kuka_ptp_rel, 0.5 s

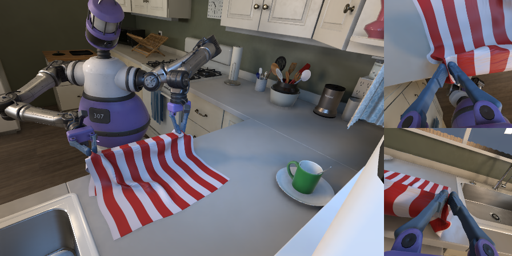R joints 77 6 -89 91 -7 -37 -94, 559 196 1031, 67 74 -7, 74 -67 -1, 2. L joints 15 126 -15 124 112 -70 68, 342 463 1028, 12 10 -99, 71 -71 1, 2. Torso joints 189. Camera 1100 587 1471, -87 -9 -49, -14 99 7

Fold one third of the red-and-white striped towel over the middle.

R: PTP_REL {A1 -3.75, A2 8.26, A3 -4.78, A4 11.98, A5 0.32, A6 -4.93, A7 -0.98}
R: GRIP(0.0)
L: PTP_REL {A1 -3.69, A2 -5.17, A3 -4.34, A4 6.57, A5 1.00, A6 2.88, A7 4.37}
L: GRIP(0.0)
